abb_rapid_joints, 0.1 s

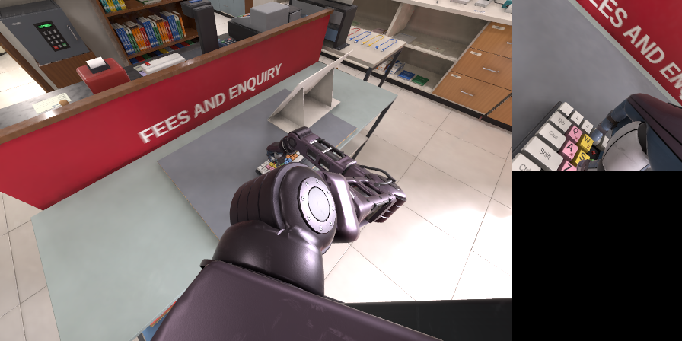R joints -52 30 55 100 61 -52 -10, 142 -545 73, -8 5 -100, 86 -50 -9, 15, tips 12 20 105, 12 58 106, 5 37 58, -9 34 52, -18 34 47. Torso joints 714. Base. Head -72 54. Camera 70 -73 676, 18 -55 -81, -95 -30 0
MoveAbsJ [-51.8,29.8,54.7,99.9,60.6,-52.3,-9.7], vmax, fine, tool0;
g_MoveTo 15.0;
Set_thumb [12.0,20.1,104.7];
Set_index [12.2,58.3,105.8];
Set_middle [5.3,37.2,57.9];
Set_ring [-8.8,34.5,51.9];
Set_little [-18.5,33.7,46.6];
Set_torso [714.5];
Set_base [0.0,0.0,0.0];
Set_head [-72.4,54.3];

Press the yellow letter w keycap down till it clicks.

MoveAbsJ [-51.4,30.0,55.7,100.5,59.9,-56.2,-9.1], vmax, fine, tool0;
Set_thumb [12.1,20.2,104.8];
Set_index [12.1,58.3,105.8];
Set_middle [5.3,37.2,59.2];
Set_ring [-8.8,34.6,53.8];
Set_little [-18.3,33.8,47.7];
Set_base [0.0,-0.1,0.0];
